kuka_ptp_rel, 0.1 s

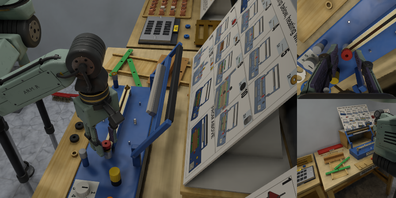R joints 88 85 -64 97 88 -116 -133, 597 -351 116, 1 1 -100, 64 77 2, 36. Torso joints 601. Base. Camera 793 -821 660, -13 76 -64, 99 14 -4

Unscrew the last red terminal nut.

PTP_REL {A1 -0.05, A2 -0.20, A3 0.22, A4 0.11, A5 -0.27, A6 -0.18, A7 5.92}
